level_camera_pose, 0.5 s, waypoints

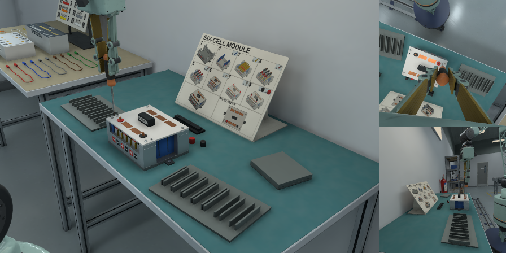R -246 392 1149, 1 100 1, -79 0 61, 32. Camera 668, 0 46 89, 100 0 0
R439598537501600501421500561032

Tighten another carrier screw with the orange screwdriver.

R438598537501600500419501559014
